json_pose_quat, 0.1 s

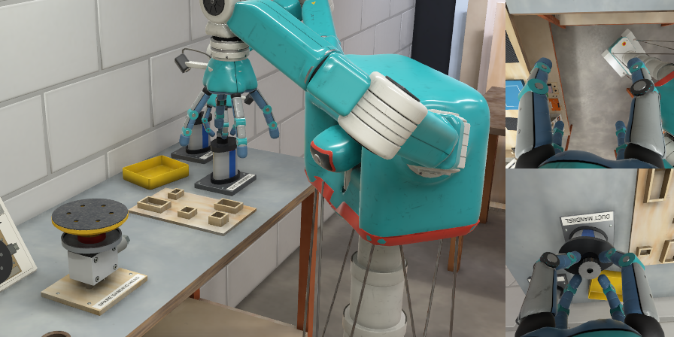R 230 -531 151, 0 0 -100, 100 -8 0, 40, tips 0 -27 123, 26 0 123, 0 27 123, -27 0 123. L 417 276 418, 0 0 -100, 0 -100 0, 126, tips 0 73 123, 73 0 123, 0 -73 123, -73 0 123. Base. Camera 701 1379 801, -26 -90 -36, -96 28 1
{"right": {"position": [0.230, -0.531, 0.151], "rotation": [0.000, -0.735, -0.678, -0.003], "gripper": 0.040, "thumb": [0.000, -0.027, 0.123], "index": [0.026, 0.000, 0.123], "middle": [0.000, 0.027, 0.123], "ring": [-0.027, 0.000, 0.123]}, "left": {"position": [0.417, 0.276, 0.418], "rotation": [0.000, 1.000, 0.000, -0.001], "gripper": 0.126, "thumb": [0.000, 0.073, 0.123], "index": [0.073, 0.000, 0.123], "middle": [0.000, -0.073, 0.123], "ring": [-0.073, 0.000, 0.123]}, "base": [0.000, 0.000, 0.000]}

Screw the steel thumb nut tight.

{"right": {"position": [0.231, -0.531, 0.151], "rotation": [0.000, -0.736, -0.677, -0.003], "gripper": 0.038, "thumb": [0.000, -0.024, 0.123], "index": [0.024, 0.000, 0.123], "middle": [0.000, 0.025, 0.123], "ring": [-0.025, 0.000, 0.123]}}
